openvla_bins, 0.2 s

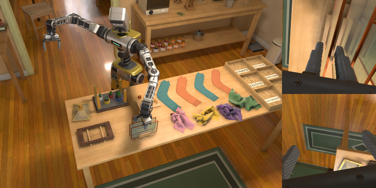R -750 -382 1998, -13 88 47, 77 -21 60, 110. L 26 228 1684, -3 72 69, -36 -66 66, 22. Base. Camera 1449, 3 -72 -69

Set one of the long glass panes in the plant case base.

128 128 128 128 128 128 255 128 128 128 128 128 128 0 128 128 128
